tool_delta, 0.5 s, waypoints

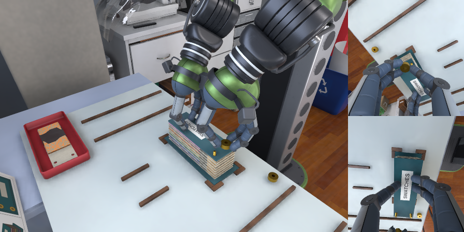R 26 351 450, 0 100 -1, 69 1 72, 20, tips 0 -19 146, 12 19 147, -12 19 147. L 88 322 347, 0 100 0, -100 0 -1, 12, tips 0 15 145, 12 -15 146, -12 -13 146. Base. Camera 446, -2 60 80, 100 3 0

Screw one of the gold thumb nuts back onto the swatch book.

R501501504499500500501t500499501i500500501m500500501 L492520509499500471497t500499499i500503499m500501500 B500500500
